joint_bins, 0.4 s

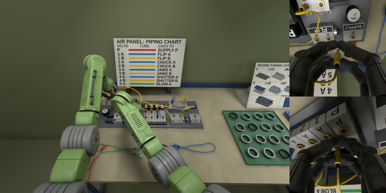R joints -34 23 32 46 6 -105 3, 637 39 72, 45 -25 -86, 47 88 -1, 0, tips 18 -6 147, 18 6 148, -18 11 147, -18 -12 146. L joints 1 27 47 41 45 -123 -56, 689 204 170, 27 -3 -96, 13 99 1, 0, tips 18 5 146, 18 -7 146, -18 -12 147, -18 11 147. Torso joints 776. Base. Head 0 46. Camera 115 2 744, 70 0 -72, 0 -100 0

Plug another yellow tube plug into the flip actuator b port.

131 131 129 124 140 124 127 0 128 128 128 128 128 128 128 128 128 128 128 128 128 128 128 128 128 128 128 0 128 128 128 128 128 128 128 128 128 128 128 128 128 128 128 128 128 128
